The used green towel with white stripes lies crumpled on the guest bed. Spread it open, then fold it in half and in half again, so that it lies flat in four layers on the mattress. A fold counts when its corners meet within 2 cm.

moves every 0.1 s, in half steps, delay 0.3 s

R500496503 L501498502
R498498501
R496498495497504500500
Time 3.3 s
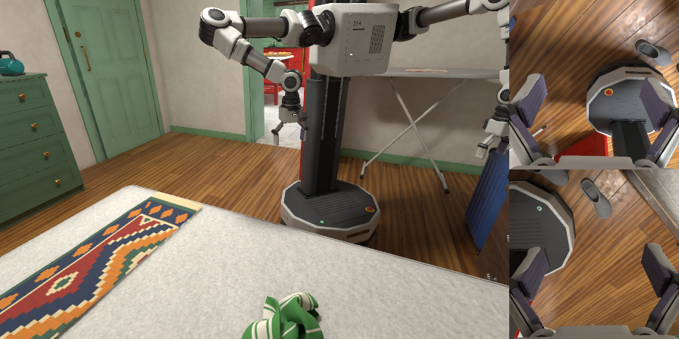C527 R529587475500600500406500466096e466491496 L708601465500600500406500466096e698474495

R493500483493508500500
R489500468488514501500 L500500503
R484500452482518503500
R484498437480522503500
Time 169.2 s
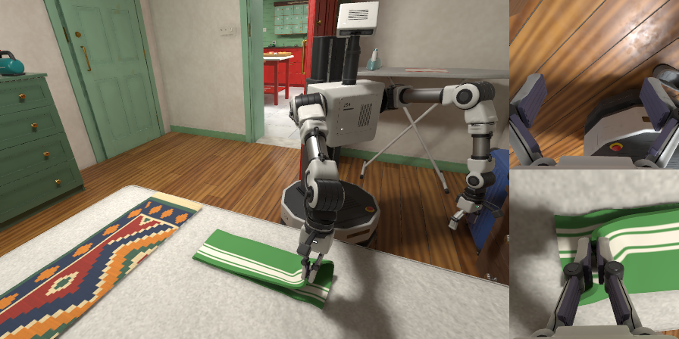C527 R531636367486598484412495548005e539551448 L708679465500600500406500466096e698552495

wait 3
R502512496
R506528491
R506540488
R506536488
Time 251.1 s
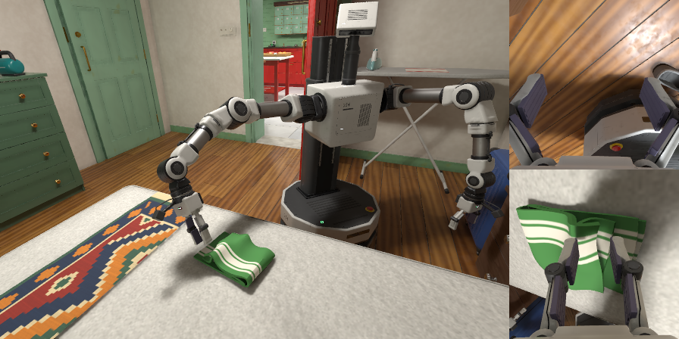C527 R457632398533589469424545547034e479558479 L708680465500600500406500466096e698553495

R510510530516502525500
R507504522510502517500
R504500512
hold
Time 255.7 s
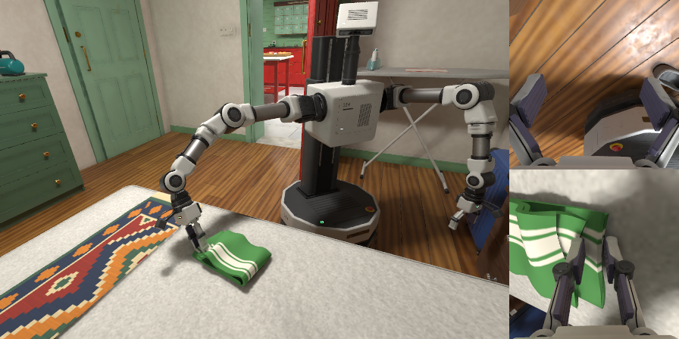C527 R453646407536587467425548546027e474565484 L708680466500600500406500466096e698553495

hold
hold
hold
R503476498500500500506
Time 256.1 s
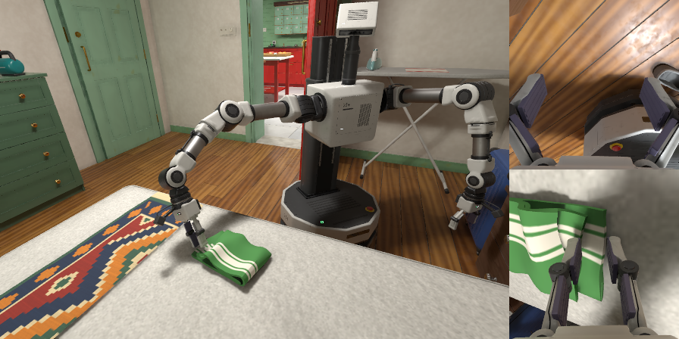C527 R452644408532589469424544547028e473563486 L708679466500600500406500466096e698553495

R504460489500500500514
R511458482
R516474478498500501508
R521490477
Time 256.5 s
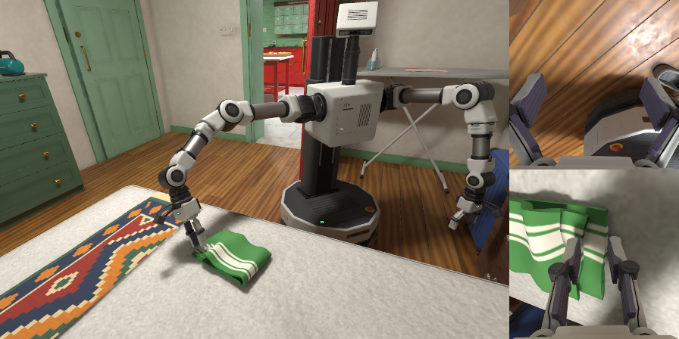C527 R452642407532590469424544547035e473563486 L708679466500600500406500466096e698553495

R521496477500500500508
R522498476
R521498477
R514498485
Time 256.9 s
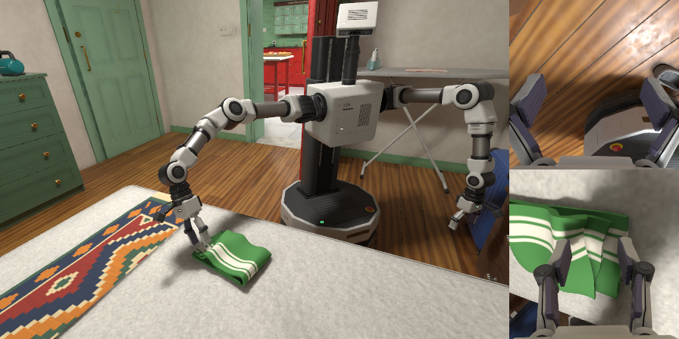C527 R455638402532590469423544547053e475561483 L708679465500600500406500466096e698553495

hold
hold
R502496503
hold
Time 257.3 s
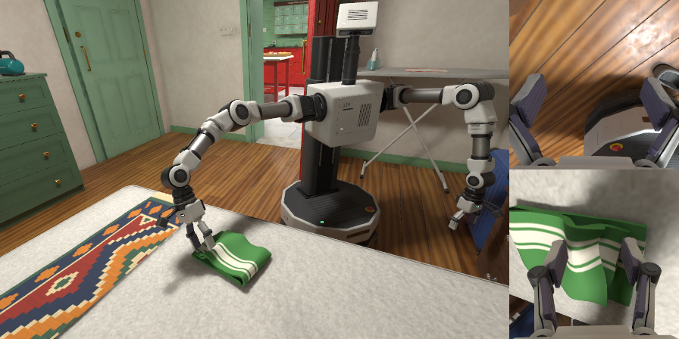C527 R458638398532590470423543547058e480561477 L708680465500600500406500466096e698553495

R503502498502502506500
R503510488508502514500
R511518482515502521508
R519522481517502523500
R520518487511502519508
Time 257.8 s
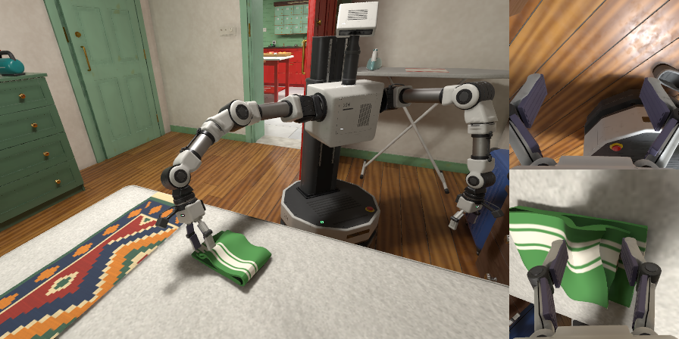C527 R458638398531590470423543548058e481561477 L708679466500600500406500466096e698553495

R516508491
R514502495
R514498495
R512494496
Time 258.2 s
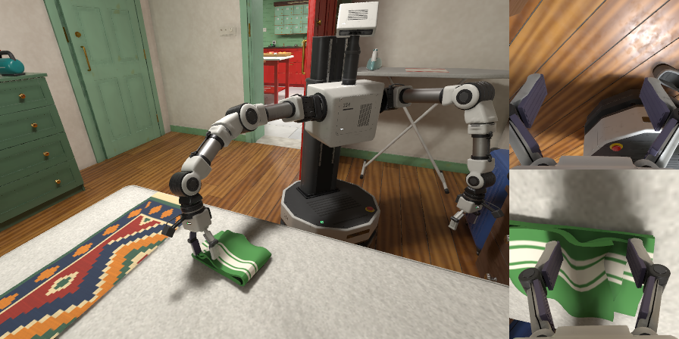C527 R460643394518596478419527552070e488562469 L708680465500600500406500466096e698553495

R509484498
R507478500
R507474500
R507472500
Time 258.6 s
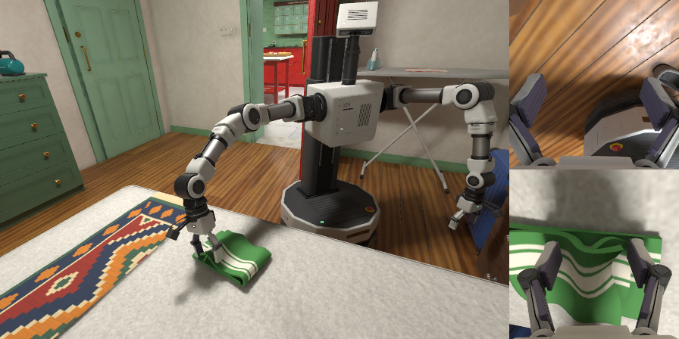C527 R462643392517596479419526552070e489561468 L708679466500600500406500466096e698553495

R509470498
R509472498500500500496
R509476498
R507482500
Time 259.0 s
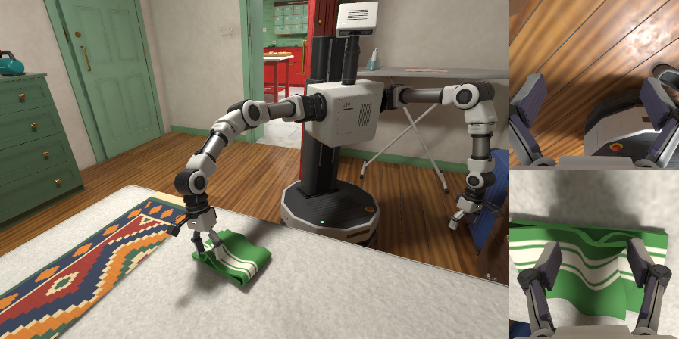C527 R463639392517596478419526552070e489559469 L708679466500600500406500466096e698553495

hold
hold
hold
R501496504500500500494
